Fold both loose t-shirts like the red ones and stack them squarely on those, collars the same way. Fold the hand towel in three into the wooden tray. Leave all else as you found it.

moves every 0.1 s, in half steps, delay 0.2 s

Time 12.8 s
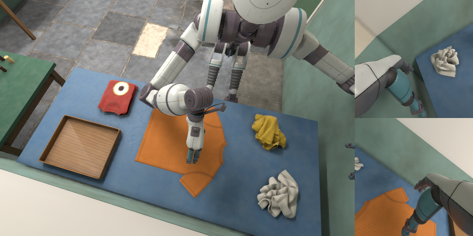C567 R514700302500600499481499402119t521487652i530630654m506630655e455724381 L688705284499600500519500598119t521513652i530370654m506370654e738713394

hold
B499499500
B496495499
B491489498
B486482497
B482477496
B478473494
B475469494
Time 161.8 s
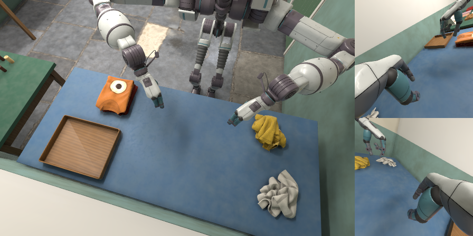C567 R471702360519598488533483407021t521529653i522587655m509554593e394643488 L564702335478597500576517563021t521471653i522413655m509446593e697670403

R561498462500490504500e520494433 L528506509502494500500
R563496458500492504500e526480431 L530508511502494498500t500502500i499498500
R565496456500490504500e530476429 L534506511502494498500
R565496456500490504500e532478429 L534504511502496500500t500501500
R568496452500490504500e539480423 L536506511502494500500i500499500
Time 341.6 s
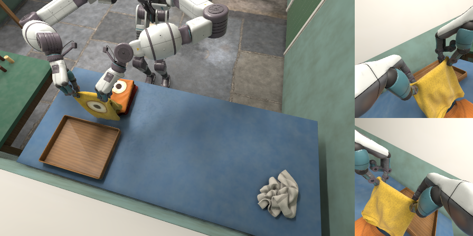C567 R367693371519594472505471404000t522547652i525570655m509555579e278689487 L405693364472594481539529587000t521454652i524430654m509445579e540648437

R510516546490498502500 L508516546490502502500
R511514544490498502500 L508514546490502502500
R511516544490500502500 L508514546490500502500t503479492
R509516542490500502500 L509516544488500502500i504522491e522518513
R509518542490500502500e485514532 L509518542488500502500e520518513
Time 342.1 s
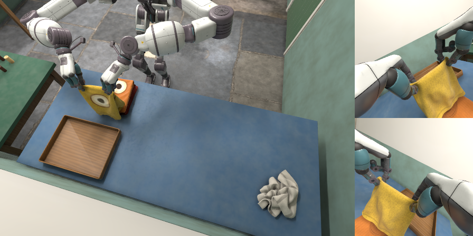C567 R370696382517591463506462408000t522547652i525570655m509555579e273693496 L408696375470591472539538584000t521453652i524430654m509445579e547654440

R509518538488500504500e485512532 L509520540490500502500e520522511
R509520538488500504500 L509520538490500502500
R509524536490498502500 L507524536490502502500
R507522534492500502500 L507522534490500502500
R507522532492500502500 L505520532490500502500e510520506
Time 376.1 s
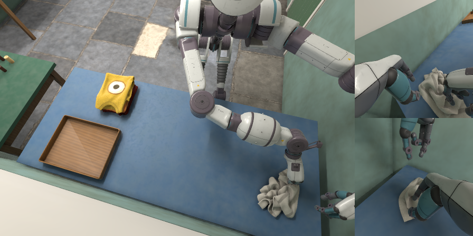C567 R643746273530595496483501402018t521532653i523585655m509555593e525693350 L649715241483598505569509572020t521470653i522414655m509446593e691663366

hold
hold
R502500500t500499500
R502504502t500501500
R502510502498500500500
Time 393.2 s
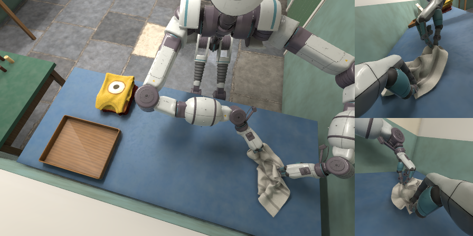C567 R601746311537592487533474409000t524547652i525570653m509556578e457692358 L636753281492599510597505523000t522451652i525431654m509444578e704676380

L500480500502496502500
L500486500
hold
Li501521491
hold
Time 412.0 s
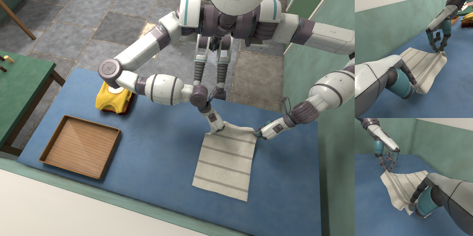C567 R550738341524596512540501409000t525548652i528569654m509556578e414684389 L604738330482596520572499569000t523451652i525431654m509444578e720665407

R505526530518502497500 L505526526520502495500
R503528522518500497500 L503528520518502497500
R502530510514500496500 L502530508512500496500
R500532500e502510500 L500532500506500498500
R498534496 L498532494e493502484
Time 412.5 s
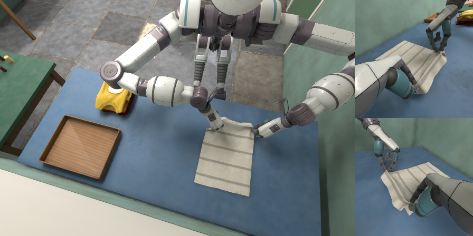C567 R551745348527593526540514409000t525548652i528569654m509556578e414687390 L605745337485593534572487568000t522451652i525431654m509444578e719667405

R496534492 L498532492e493500484
R496532492 L498532490e493498484
R498532494 L498530492
R498518494 L498518496
hold
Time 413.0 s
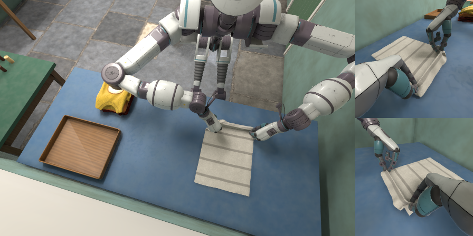C567 R551753346527592527540514409000t525548652i528569654m509556578e414691390 L604753335486592535573486567000t522451652i525431654m509444578e717667400

hold
L500498500
hold
R500502500498500502500 L500500500498500500500
R500502502492500502500 L500504502492500502500
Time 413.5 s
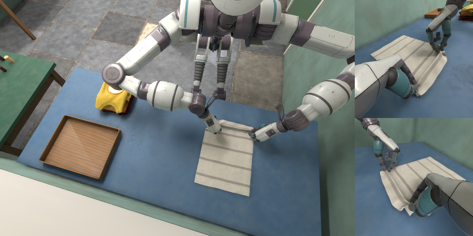C567 R550754346527593526540514409000t525548652i528569654m509556578e414691390 L604754335486593535572486567000t523451652i525431654m509444578e717667400

R502504504486500504500 L500504502486500504500
R502506504484500503500 L500506504484500503500
R502506504482500503500 L500504504482500503500
R500506502482500503500 L502506504482500503500
R500506504484500503500t499517493i500482493 L502506502484500503500i504521491
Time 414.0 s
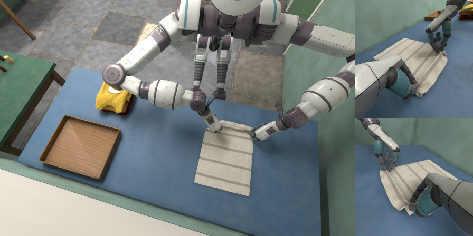C567 R551755346525596516539505408000t525548652i528569654m509556578e414694391 L604755335484595525573495568000t523451652i525431654m509444578e719669405

R498506506t498513495i499487495 L502506504490500504500t501486495i503515494m500502503
R498504506496500502500t498511496i499489496 L504504504t499499500i500503499m500503509
R496502506t499507498i500494498m500499504 L506504506t498508501i498494500m499500510
R496502506t499499500i500501500m500499509 L506504506i498495501m499499509
R496500506t498492501i498509501m500497510 L506502504t498511501i498492500m500499507
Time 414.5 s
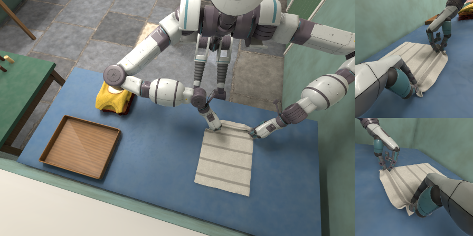C567 R550756347523597508539499408000t523547652i525569654m509556579e414696392 L605756336481597517573502569000t523452652i525429654m509447586e721670409

R498500506t498495501i499506501m500499510e494492502 L506500504i498495501m500500503
R498500508t498492501i498508501m500500503 L506502504t500506500i498492500m500500502
R498500508t499497500m500500503 L506502504t500501500m500500501
R498502508t500495500i499507500m499501502 L506502506t500504500i498491500
R496500506t500499500i499503500 L506500506t500503500
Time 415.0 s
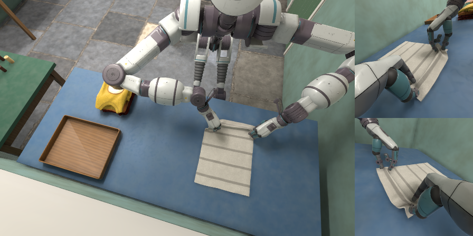C567 R549756349523597508539499408007t521539654i523578655m509554590e413695393 L606756337482597517573502569010t521463653i523420655m508445592e722670411

R496500506t500496500i499505500 L506500504t500507501i498491500
R498500506t500498500m500500501 L506502504i498494500
R498502508t500495500i499506500 L506502504t500509501i498492500
R498500508t501498500i500503500 L506502506i499496500
R496500506t500495500i499505500 L506500506t500511499i498494499
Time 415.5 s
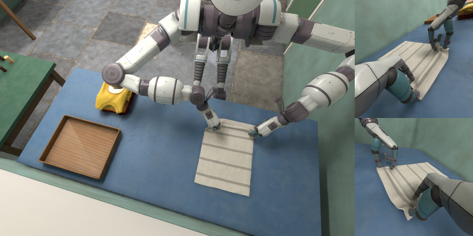C567 R549756351523597509539499408014t521535653i522585655m508554593e412695395 L608756338482597517573502569020t521468653i522410655m509445593e723671413

R498500506t500493500i499507499 L506502504t500513499i499494499
Rt500490500i498511499 Lt500515499
R500498502t500498500i499503499 L500498500t500509499i500501500
R498484500t500498500i499502500 L500484502t499500500i501501500
R500470502t500498500i500498500 L500470502t500487500i501507500m500500499
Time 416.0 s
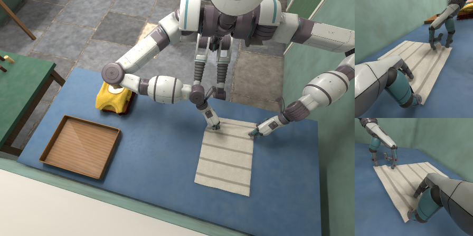C567 R548756352523597509539499408029t521526653i521596654m508554593e411695395 L609756339482597517573501569040t522485653i521403654m509445593e723671415

R500462504i500498501 L502462502t501478499i502514499m500501496
R502464504t501500500i500499500 L502462504t501480498
R500464502t500501500i500496500e496476496 L500464502t500503501i499498501m500500501
R502464502t501506499m500500499e500472492 L500464502t499507501i499495501
R500462502t500502500i500499500m500501500e498470494 L500464502t499506502i499498501
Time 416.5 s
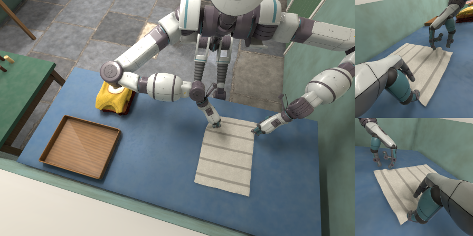C567 R548748353523597508539499408028t521525653i522593655m508554593e411691395 L609748340482597517573502569014t522466652i523416654m509446590e724670418

R502466502t500502500i500497500m500501500 L500466502i500501500
R500478502t500504499i501494499m500500499 L500480502t500499500m500500501
Rt501512498i502487498m500499496
Rt500499500i500499500m500500501 L500500500
Rt500502500i500498500m500500501
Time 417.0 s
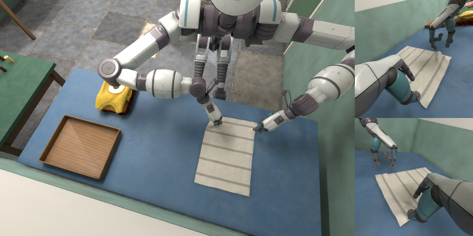C567 R548741353523597508539499408018t522532652i523586654m508554591e411686394 L609741341482597517573502569023t521472653i522412655m509446593e725669420

R502502500500498500500t499493501i499506501m500500503 L500500500498502500500
R506504502496492502500m500500501 L500504504496508498500
R508506506494486504500 L498506508492514498500
R510508508492480506500 L498508510490520498500
R510510508490478508500 L498508510488522498500
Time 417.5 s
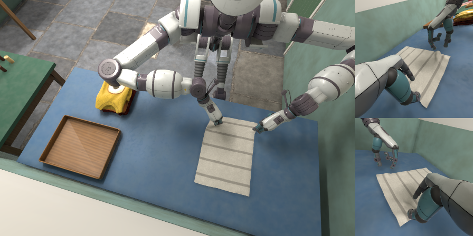C567 R549742354521597508544497410022t521529653i522588654m509554593e411687393 L609742341483597515576503565023t521472653i522412655m509446593e725669420

R512510508490478508500 L498510512488522498500
R512510510490476508500t500499500 L498512512486524498500i500499500
R512510510490476508500 L498512512486526498500
R512512510488474508500e510492488 L498510512486526498500
R514512510488474510500 L498510512486526496500e500494494
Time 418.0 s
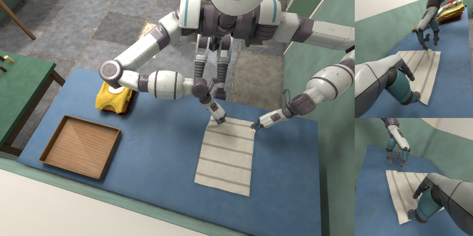C567 R551744356513599502561493421023t521528653i522588654m509554593e413686391 L609744344488599507588507547023t521472653i522411655m509446593e725670420

R514512510488474510500i500501500 L498512514486526496500t500501500
R514512510488474508500 L498510514486526498500
R512514512488474508500 L497512516486528498500
R512512512490474510500 L498512514486528496500
R512512512490474510500t500499500 L498512512486526496500
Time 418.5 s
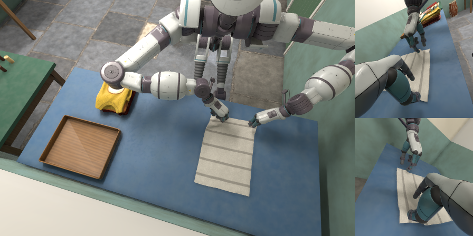C567 R554748358506600493578491439024t521527653i522589654m509554593e415685387 L608747347492600496597509524024t521473653i522411655m509446593e725670420

R512510510490474508500 L500512512486524498500
R512510510490476508500e513486484 L500510512488524498500
R512510510490476508500 L498510512488524498500
R510510508490478508500 L498510512488522498500t500501500
R508510508492480508500 L500510510490520498500
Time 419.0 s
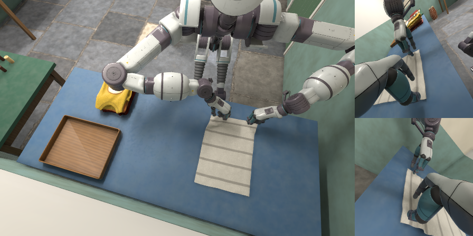C567 R557750361501599484591492458025t521527653i522589654m509554593e419682383 L608750349493599486600508501024t521473653i522411655m509446593e725670419

R508508506492484506500 L500506508490518496500
R506504504496490504500 L500504504
R502502502 Li500499500
hold
hold
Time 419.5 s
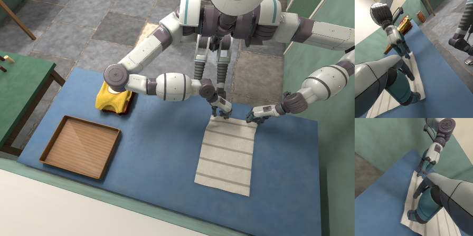C567 R559752362499598478595495470025t521527653i522589654m509554593e421681381 L608752351493598480599505489025t521474653i522411655m509446593e725671419

R498506500 L498506502
R496512500 L498510502
R494514498 L498514500
R492514498 L498514498
R494514498 L498514500
R494514500 L498512500500500498500
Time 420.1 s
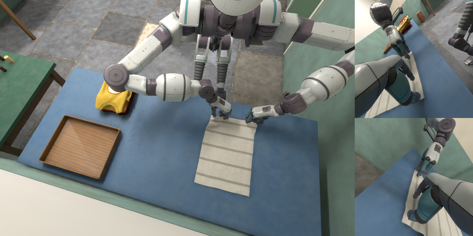C567 R558754361499598479595495469025t521527653i522589654m509554593e420683382 L607754351493598480599505489026t521474653i522410655m509446593e724671418

R494512500 L498512500
R494512500 L498512500
L498510502
hold
R500506498t501498501i500501500
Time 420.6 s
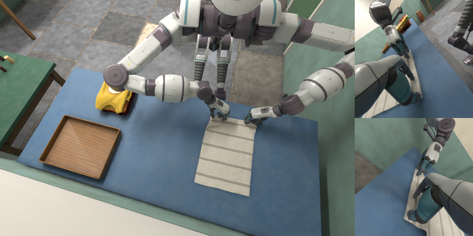C567 R556757361499598479595495470024t521527653i522589654m509554593e419684383 L607756351494598480599504489026t521474653i522410655m509446593e724671416

Lt502499500
Rt501497501 Li499500500
R502506498500500500500
R502506496t501500500e502496496 L496504500t502498500i500501500
R504506496t501501500i500499500 Lt502497500i500503500
R504506496t501509499i500493499m500500498 L494504500t502490499i501509499m500500497
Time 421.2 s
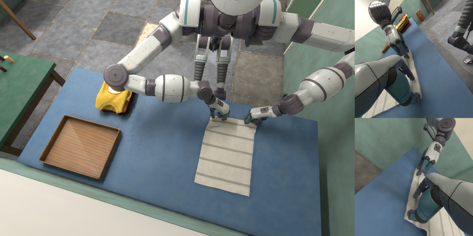C567 R557757361498598479595495470025t521527653i522590654m509554593e420684383 L607757351494598480599504489026t520475653i522410655m509446593e724671416

R506506496t502517497i502485497m500499496 L494506500t502482497i502517497m500501496
Rt503526494i503477495 L494506500t503475494i504523494
R504504498t503522494i503480495m500500496 L496504498t502479495i503520494m500500496
R504502498t502516495i502486496m500500496 L496502500t502486496i502514496m500500496
R506500498t501510498m500500496 L496500500t501492498i501508498m500500496
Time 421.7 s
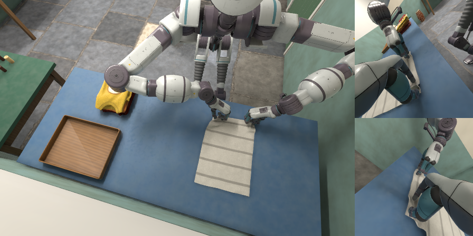C567 R558757361498598479595496470000t522545650i525572651m509553589e421684382 L605757351494598480599504489000t522455649i525429651m509447589e723671415

R506502498i501491498m500500496 L494500500t501490498i501510498m500500496
R504502498t501511497i502490497m500500496 L494502500i502510497m500500496
R504502498t501512496i502487496m500500496 L494502500t501489497i502511496m500500496
R504502496i502487496m500500496 L496502500t501489497i502511496m500500496
R506502496t501513496m500501497 L496502500t501488497i502512496m500499497
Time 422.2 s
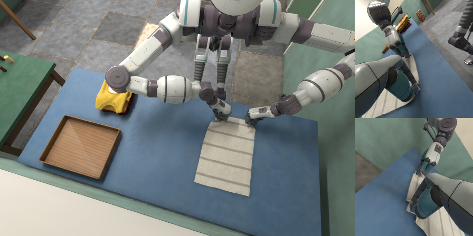C567 R559757360498598479595495469000t522549650i525571652m509554583e422684381 L604757351494598480599504489000t522453650i525431652m509446583e723671414

R506502498t501514495i502486495 L496502500t501486496i502514495
R506504498t502516495i503485495m500502499 L494502500t501485495i502515494m500498499
R504504498 L494502500t502484494i503517493
R504502498i503484494m500501499 L494504500
Rt501517494i502483494
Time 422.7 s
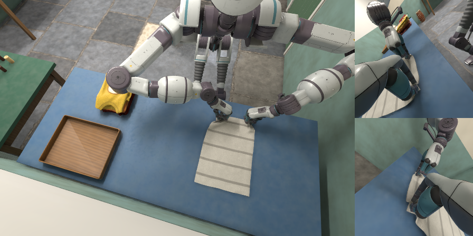C567 R560757360498598479595495469000t522548651i525570653m509555579e423685380 L603757351494598480599504489000t522452651i525431653m509445579e723671413

R502504498
Rt502518494 Lt501483494
Ri503483493
Rt502519493i503482493
Rt502519493 Li502518493
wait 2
Li503518493
Rt502520493
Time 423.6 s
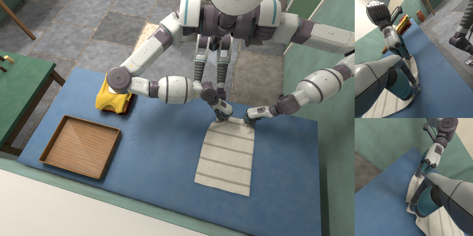C567 R560757360498598479595495470000t522549652i524570654m509556578e423685379 L602757352494598480599504489000t522452651i525431653m509444579e722671412

hold
Ri503481492 Lt502482494
hold
Li503518493
R500496496504500500500 L500494498504500498500t502482493
R498480494510500498500 L500478494510500496500i504519492e495486484
R498466488516500495500 L498466488514500496500t502481493e491478476
R497458484516500495500t502520492 L497460484516500497500e487480470
R495458480516500495500 L493460482518500495500
R493462478518500495500 L493462478518500495500i501519492
